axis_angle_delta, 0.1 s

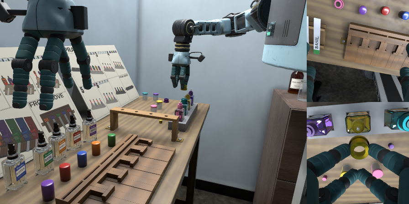R 352 -306 127, 0 0 -100, 27 96 0, 17, tips 19 -14 130, 19 18 131, -19 5 130, -19 -6 130. L 538 284 220, 0 0 -100, 0 -100 0, 112, tips 19 66 131, 19 -66 131, -19 -66 131, -19 66 131. Base. Camera 349 613 301, 11 -96 -27, -99 -13 4

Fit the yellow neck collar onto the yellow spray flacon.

right position: -0.3 0.0 -0.1; rotation: 0.91 0.07 0.40 0.1; gripper: 0.2; thumb: 0.0 1.0 -0.4; index: 0.0 -1.8 -0.7; middle: 0.0 -1.5 -0.9; ring: 0.0 1.6 -0.8
left position: 0.0 0.0 0.0
base: 0.0 0.0 0.0
